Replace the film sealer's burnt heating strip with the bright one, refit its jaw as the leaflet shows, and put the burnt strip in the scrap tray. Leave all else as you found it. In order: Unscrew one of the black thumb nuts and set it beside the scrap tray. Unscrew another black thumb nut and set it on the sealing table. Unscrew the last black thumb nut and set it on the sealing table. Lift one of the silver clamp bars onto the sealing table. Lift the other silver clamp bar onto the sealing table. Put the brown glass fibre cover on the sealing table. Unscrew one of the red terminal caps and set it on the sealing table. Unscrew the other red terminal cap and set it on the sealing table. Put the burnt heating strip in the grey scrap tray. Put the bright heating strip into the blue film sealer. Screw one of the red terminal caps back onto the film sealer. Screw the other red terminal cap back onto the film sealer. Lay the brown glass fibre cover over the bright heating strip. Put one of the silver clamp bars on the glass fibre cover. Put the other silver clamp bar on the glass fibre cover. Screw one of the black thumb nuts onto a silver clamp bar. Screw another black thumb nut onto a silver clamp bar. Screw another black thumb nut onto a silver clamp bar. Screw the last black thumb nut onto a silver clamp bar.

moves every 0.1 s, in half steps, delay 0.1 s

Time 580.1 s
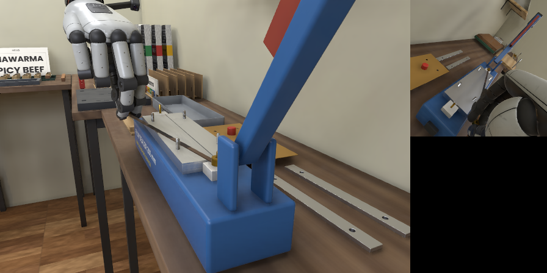C517 R467520384503598482558483420002t521555676i534578678m509578677r486560580l469559572e373458334

hold
hold
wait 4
Rt502517494i498491497m499493496
Rm499492496
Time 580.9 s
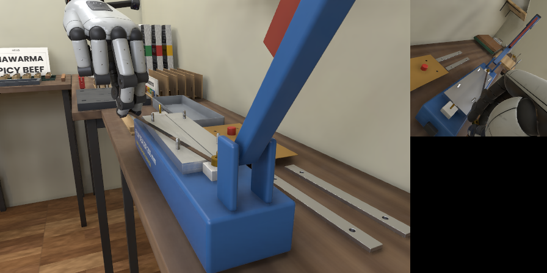C517 R467520385503598481558482420001t521555676i534578678m509578677r486561580l469559572e373458334

R500498498498500498500t502518493i498490496
Rt502517494
R500498498496500497500
hold
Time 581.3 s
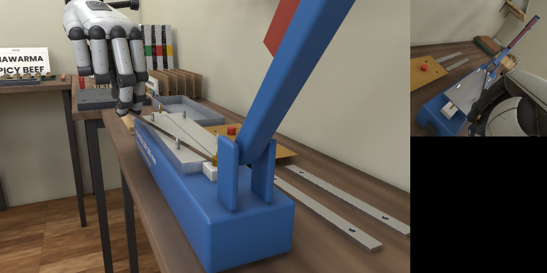C517 R467519385504598480558481420000t522557675i534577678m508577677r486561580l469559572e373458334

R500496498496500499500
R500496498496500497500
R500496498
R501496496498500498500
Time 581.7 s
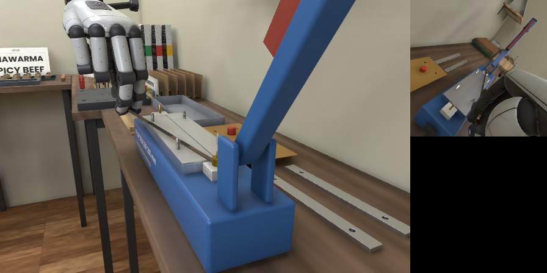C517 R467519385506597478557479421000t522557676i534577678m508577677r486561580l469559572e373458335

hold
R500498498498500500500
hold
hold
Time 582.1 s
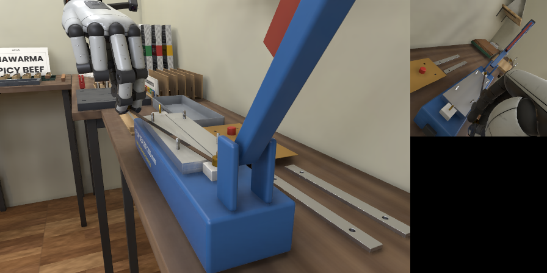C517 R466519385507597477557477421000t522557676i534577678m508577677r486561580l469559572e373458335

hold
hold
hold
R500498498
R500498500
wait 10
R500498500
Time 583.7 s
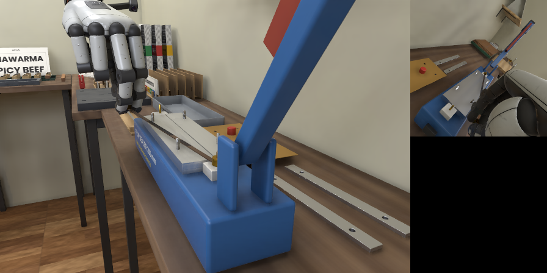C517 R466519385507597477557477421000t522558675i534578678m508577677r486561580l469559572e374458335

hold
R498500502
R498502500
hold
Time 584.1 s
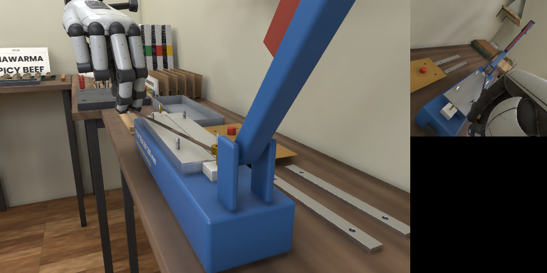C517 R466519386507597477557477421000t522558675i534578678m508577677r486561580l469559572e374458336

hold
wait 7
R500498500
R500496498
R498494498
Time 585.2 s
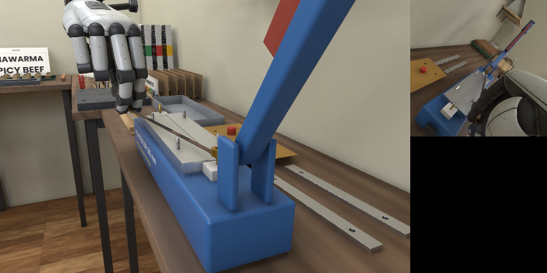C517 R466519386507597477557477421000t522558675i534578678m508577677r486561580l469559572e374458336

R498492498
R498490500
R498490500
R500490498
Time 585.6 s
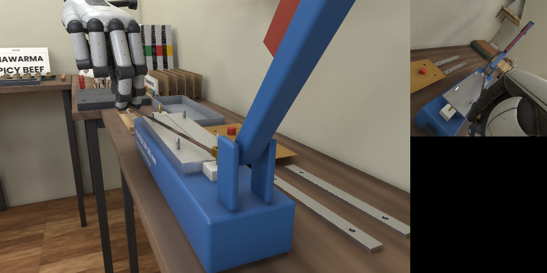C517 R466517386507597477557477421000t522558675i534578678m508577677r486561580l469559572e374458335

R500488498
R500486498
R500486498
R500490498
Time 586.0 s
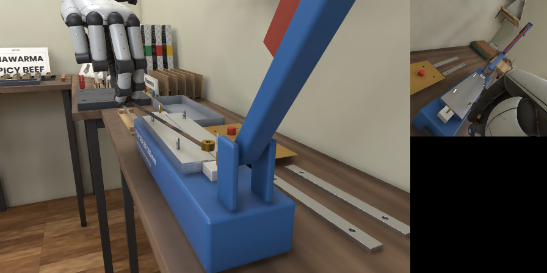C517 R466515386507597477557477421000t522558675i534578678m508577677r486561580l469559572e374458335

R498492498
hold
hold
hold
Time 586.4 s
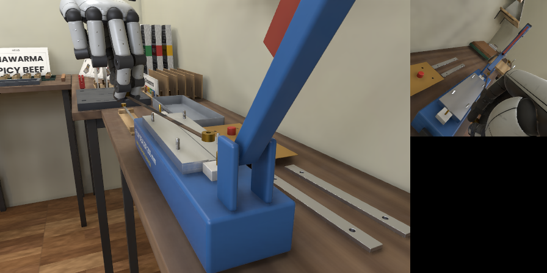C517 R466513386507597477557477421000t522558675i534578678m508577677r486561580l469559572e373458335

hold
hold
Re500492500
Re500484500
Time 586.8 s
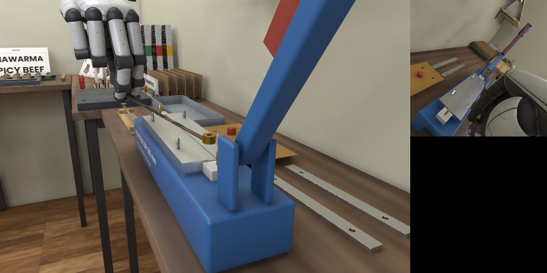C517 R466513386507597477557477421000t522558675i534578678m508577677r486561580l469559572e373458335

Re500480500
Re500478500
Re502476502
Re502472502
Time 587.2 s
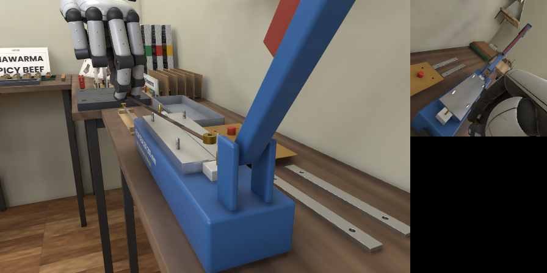C517 R466513386507597476557477421000t522558675i534578678m508577677r486561580l469559572e374454335

Re502468502
R500500498e502464502
Re503462505
Re503460505
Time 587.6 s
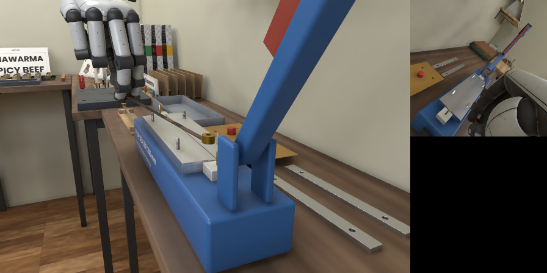C517 R466514386506597476557477421000t522558675i534578678m508577677r486561580l469559572e374447336

Re505458505
Re505458507
Re505460507
Re505460507
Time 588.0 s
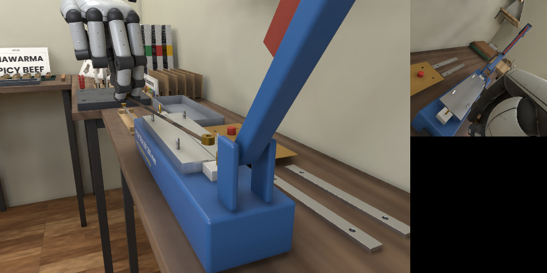C517 R466514386507597476557477421000t522558675i534578678m508577677r486561580l469559572e375439338

Re507460507
Re506460509
Re508460510
Re508460510
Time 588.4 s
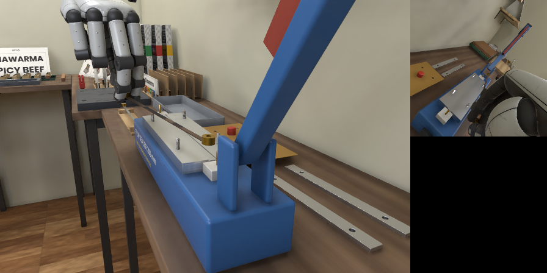C517 R466514386507597476557477421000t522558675i534578678m508577677r486561580l469559572e377430340

Re508460512
Re508460512
Re510460512
Re510460514
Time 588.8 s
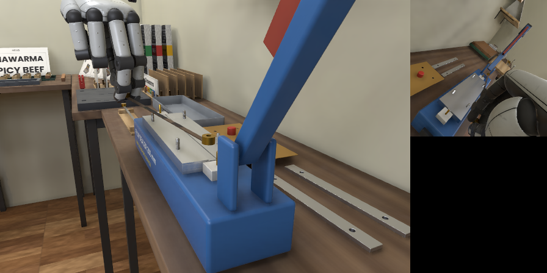C517 R466514385506597476557477421000t522558675i534578678m508577677r486561580l469559572e379421343

Re510462514
R498498498e508470512
Re507476507
R498496500e505480507
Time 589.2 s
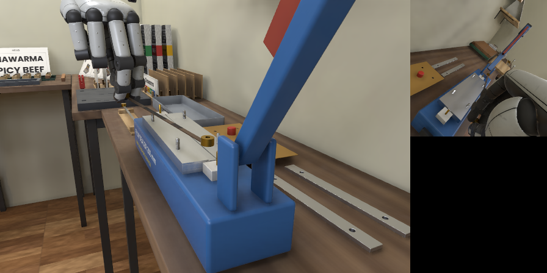C517 R466514385507597476557477421000t522558675i534578678m508577677r486561580l469559572e381414346

hold
Re504490503
hold
hold
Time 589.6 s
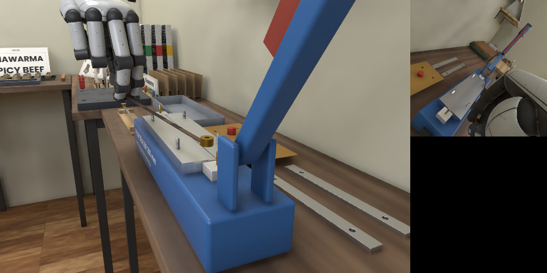C517 R466513386507597476557477421000t522558675i534578678m508577677r486561580l469559572e382411347

hold
hold
R501496504
R501494514
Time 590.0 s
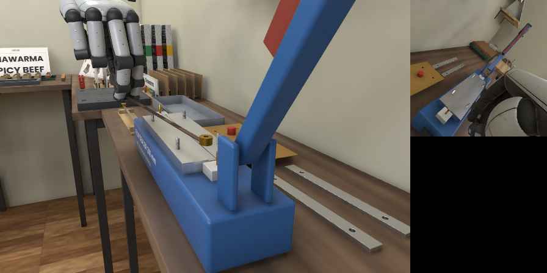C517 R466513386507597477557477421000t522558675i534578678m508577677r486561580l469559572e382410347

R502492525
R500492533
R501492541
R503494549
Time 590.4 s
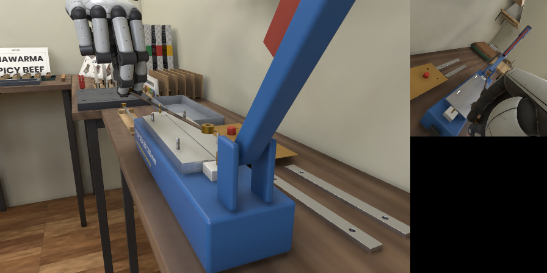C517 R466512392507597476557477421000t522558675i534578678m508577677r486561580l469559572e384411350

R503496551
R503498551
R505498552502500498500
R505500550503500496500
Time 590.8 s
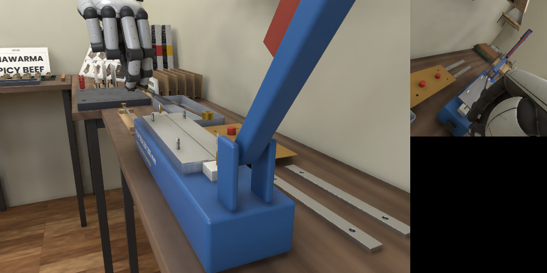C517 R467512404507597476557477421000t522558675i534578678m508577677r486561580l469559572e387413357

R503500547
R503500549504500499500
R503500551504500499500
R501500551503502496500
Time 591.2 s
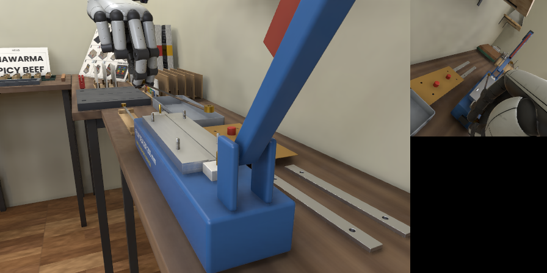C517 R468512415508597478556477420000t522558675i534578678m508577677r486561580l469559572e390417365

R501500551503502496500
R503500551
R505500552504500499500
R505500552
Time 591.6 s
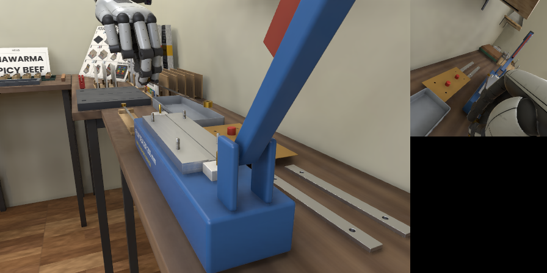C517 R468512427510597478555477420000t522558675i534578678m508577677r486561580l469559572e393421373

R502498553505500497500
R500498553
R501498551
R503500551502500498500
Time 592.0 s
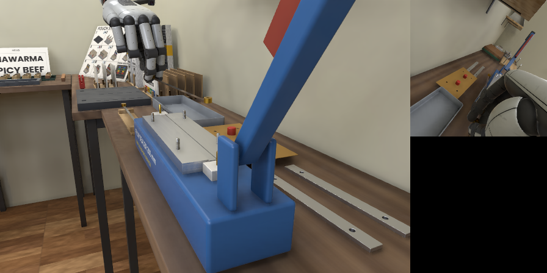C517 R468512439511597480554477419000t522558675i534578678m508577677r486561580l469559572e395426381

R503500551503502496500
R503498549
R503498551505500497500
R502500553
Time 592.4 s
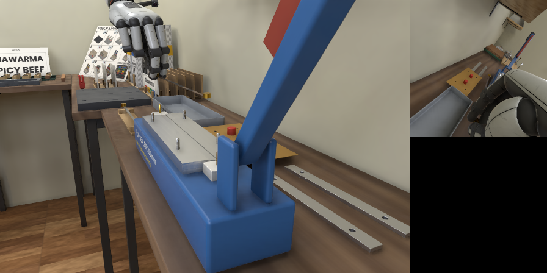C517 R469512450512597481553477418000t522558675i534578678m508577677r486561580l469559572e397433389

R501502551
R503502549502500498500
R503500549505500497500
R501498549505500497500
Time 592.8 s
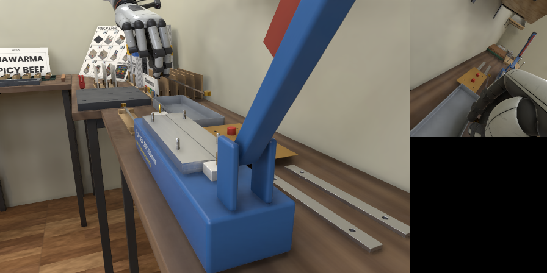C517 R470513462513597482552478417000t522558675i534578678m508577677r486561580l469559572e398442397

R499502551503500496500
R499508549503500496500
R499518549
R498524544504500499500
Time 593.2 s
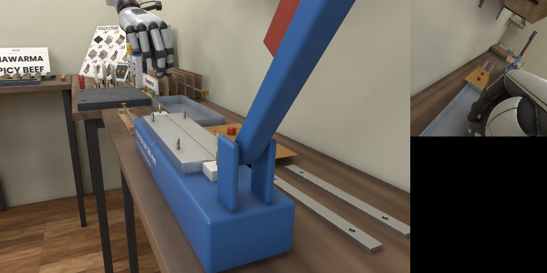C517 R470514473515597483551478417000t522559675i534578678m508576677r486561580l469559572e399454405

R497528536
R497522528502500498500
R498516520
R499510514
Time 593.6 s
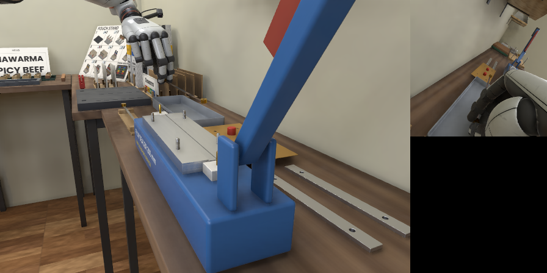C517 R469520481516598485550479416000t522559675i534578678m508576677r486561580l469559572e400469412

R501504504
hold
hold
R498496498
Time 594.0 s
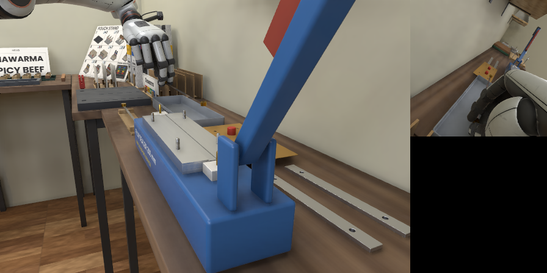C517 R469521482516598485550479416000t522559675i534578678m508576676r486561580l469559572e401476414

hold
hold
hold
hold
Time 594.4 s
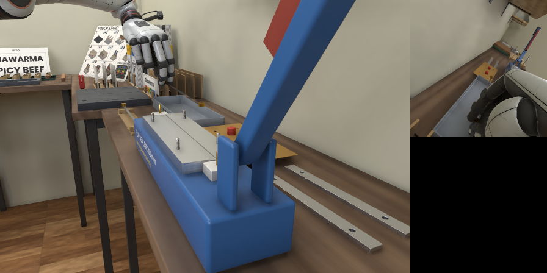C517 R469521483516598485550479416000t522559675i534578678m508576676r486561580l469559572e401476414

hold
R497496493
hold
hold
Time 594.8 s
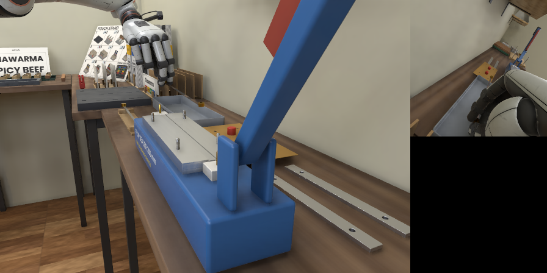C517 R469521482516598485550479416000t522559675i534578678m508576676r486561580l469559572e400475414

hold
hold
R498500498
R498502500500498500500
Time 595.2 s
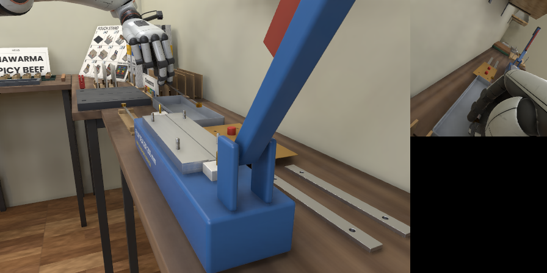C517 R469521482516598485550479416000t522559675i534578678m508576676r486561580l469559572e400475413

R496506501502496500500
R493510503502496500500
R493510503502494500500
R495514503502494500500
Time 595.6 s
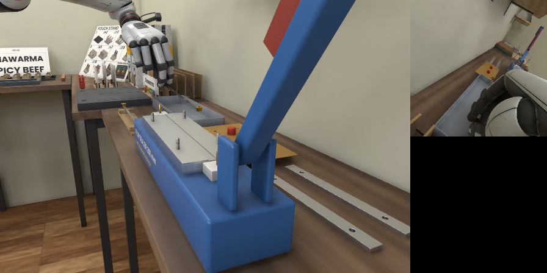C517 R468523483516598486553480417000t522559675i534578678m508576676r486561580l469559572e400473413

R498514502504492501500
R496518499504492503500
R496514497504494503500
R498512498504496501500
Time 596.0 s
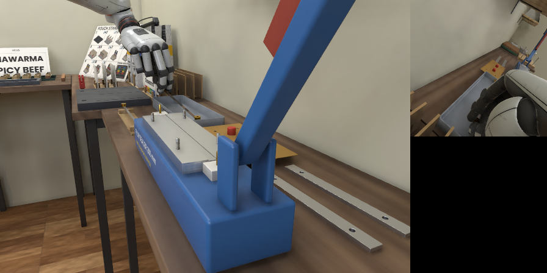C517 R468527484515598488557482420000t522559675i535579678m508576676r486561580l469559572e399467412

R500506498502496500500
R498502498
R498500498
Ri498494498
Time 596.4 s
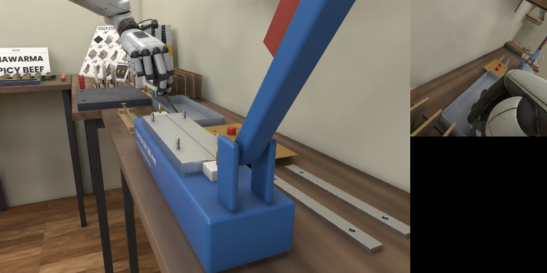C517 R468529484515598490559483421000t522566673i533575677m508572674r486561580l469559572e399465411

hold
Rt499493504i501499502m501502504r500496514l502496513
Ri501499501
Rt499492502i500501500m501504502
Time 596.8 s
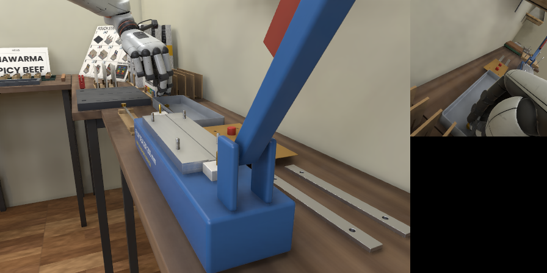C517 R468529484515598490559483421000t522563675i534575678m509573677r486558588l470556580e399465411

Rt500506498i499495498m500497498r500500501l500501500
Rt501515495i498492497m499492496r500500496l500500496
R497496495t502516495i498492498r500500497l501500497
R491494492t501507497i499498499m500498498r500500499l501500500
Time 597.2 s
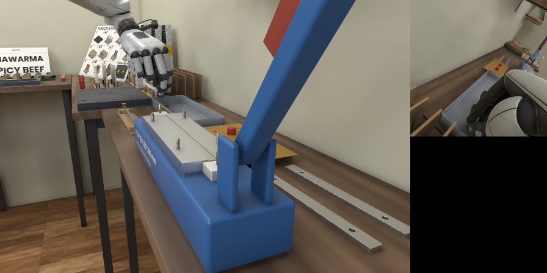C517 R468529484515598490559483421000t521561676i534573677m509573677r486557590l470556582e399465411

R484492489t500494500i500507500m500506500r500500503l500500502
R476490485t500488501i502514502m500510501l500500503
R469488482500502500500i501509500m500509501r500500503
R461492479495508503500t500493501i500504500l500500501
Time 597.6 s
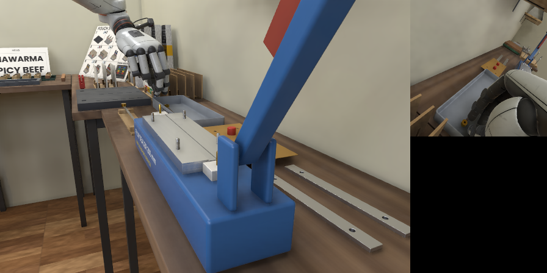C517 R464528482515598490559483421007t521553676i534583679m509581678r486557593l470555584e397460409

R455498478491516504500
R453502479491518506500
R451504477491518506500
R452504475491518506500
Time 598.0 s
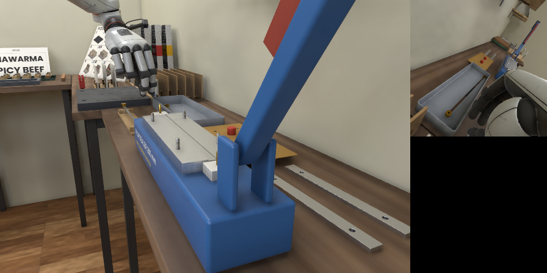C517 R455528478511598484551481416013t522549676i534584678m509584678r486557594l470555584e395459409

R454508475491518506500
R459512478491516506500
R467516482493514505500
R476514485495510505500
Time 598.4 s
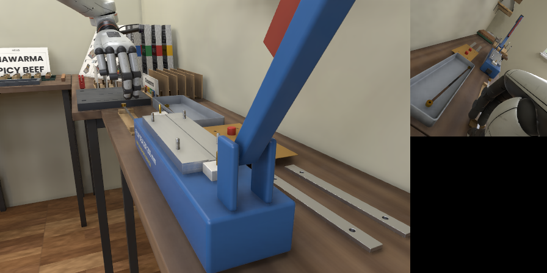C517 R446530474505597477541477412013t522549676i534584678m509584678r486557594l470555584e393462411

R484508487495506503500
R491504492
R495502495
hold
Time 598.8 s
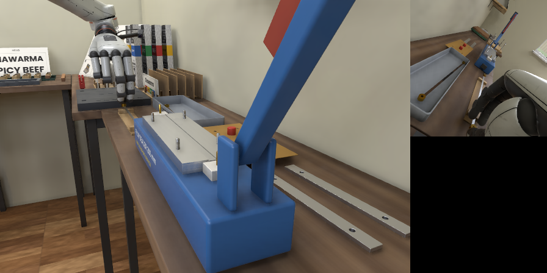C517 R443532472503597475538476411013t522549676i534584678m509584678r486557594l470555584e393464412

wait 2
R499498496
R497500495
R495500495
R495500495
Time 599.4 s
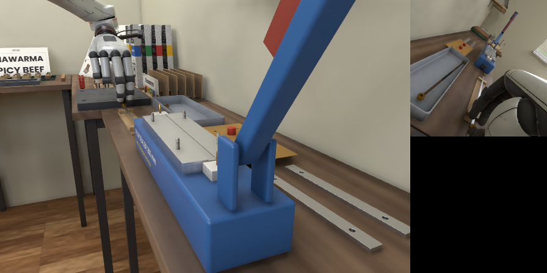C517 R443532472502597474538476411013t522549676i534584678m509584678r486557594l470555584e393463412

R495502495
R495504495
R497504495
R499504496
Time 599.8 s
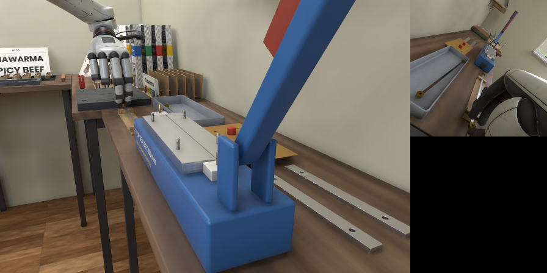C517 R442533471502597474538476411013t522549676i534584678m509584678r486557594l470555584e393462411

R501504496
hold
R500502498
R498504498
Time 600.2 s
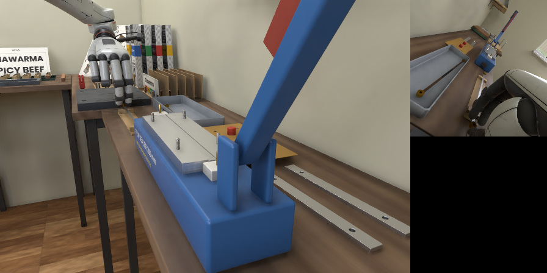C517 R442534471502597474538475411013t522549676i534584678m509584678r486557594l470555584e393463411

R499504496
R501502496
R500500498
hold
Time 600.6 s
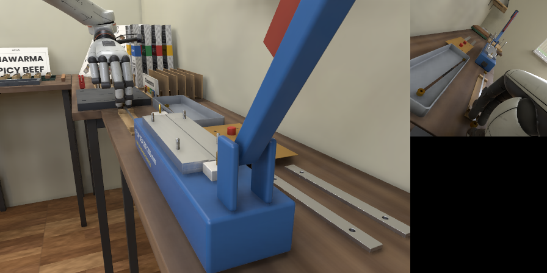C517 R442535471502597474538475411013t522549676i534584678m509584678r486557594l470555584e393463412

hold
R498498498
R498500500
hold
hold
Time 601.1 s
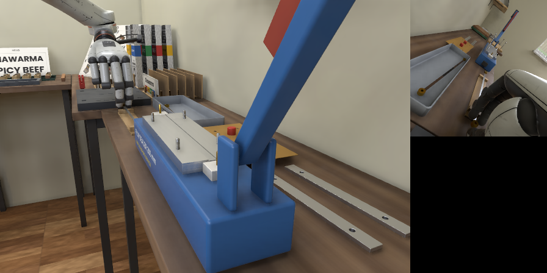C517 R442536471502597474538476411013t522549676i534584678m509584678r486557594l470555584e393463412

R500500498
hold
R498498498
hold
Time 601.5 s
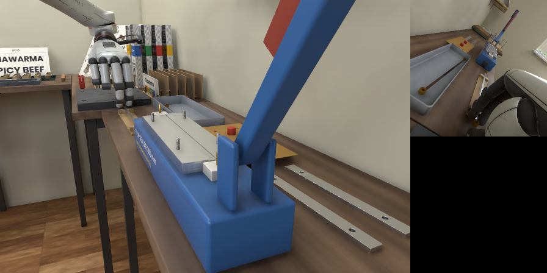C517 R442536471502597474538475411013t522549676i534584678m509584678r486557594l470555584e393464412

hold
hold
Rt500505500i500494500m500496500
hold
Rt500505500i500494500m500495500
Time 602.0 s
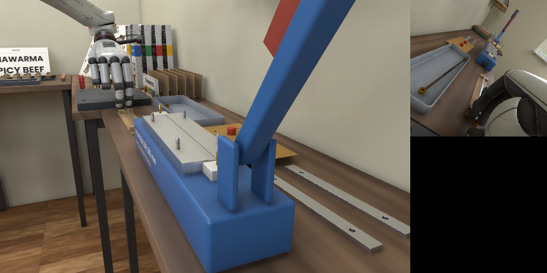C517 R442536471502597474538475411011t522550677i534583678m509583678r486557594l470555584e393464412

Rt500499500i500498499m500499500
Rt500505498i499497499m500499499r500500499
Rt501510497i498495498m500497498r500500496l500500497
Rt501514495i498494497m500495497l501500496
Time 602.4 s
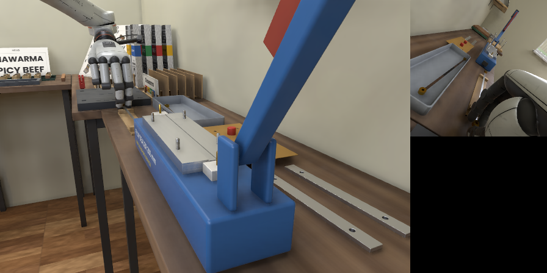C517 R442536471502597474538475411005t521553677i534578678m509580678r486557594l470555584e393464412

Ri499494498r500500496l501501496
Rt501512496i499493498m500494498r500500496l501501496
Rr500500496
Rr500501496l500501497
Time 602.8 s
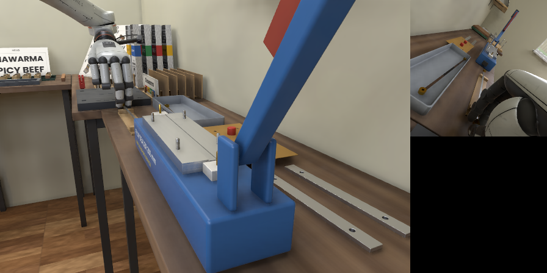C517 R442536471502597474538476411001t522556675i534578678m509580677r486557588l470556579e393464412

Rr500501496l500501497
R499496496
R499492496r499501496l500501497
R499488496
